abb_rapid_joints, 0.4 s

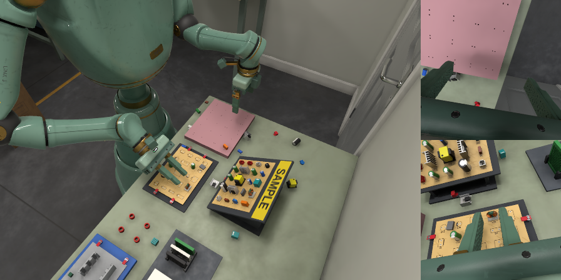R joints -1 43 -56 107 -24 -60 -75, 360 -224 863, 82 0 -57, 0 -100 0, 25. L joints 12 -6 -14 96 47 -135 64, 389 134 897, 0 0 -100, 0 100 0, 110. Torso joints 472. Base. Camera 650 -555 1585, -30 54 -79, 86 51 1
T_ROB_R: MoveAbsJ [-1.2,42.6,-55.5,107.4,-24.2,-60.2,-74.7], vmax, fine, tool0;
T_ROB_R: g_MoveTo 25.3;
T_ROB_L: MoveAbsJ [11.7,-5.9,-13.8,95.9,47.0,-135.3,64.1], vmax, fine, tool0;
T_ROB_L: g_MoveTo 110.0;
Set_torso [472.0];
Set_base [0.0,0.0,0.0];

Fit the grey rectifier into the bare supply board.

T_ROB_R: MoveAbsJ [-2.2,36.7,-50.6,108.9,-12.6,-68.8,-74.1], vmax, fine, tool0;
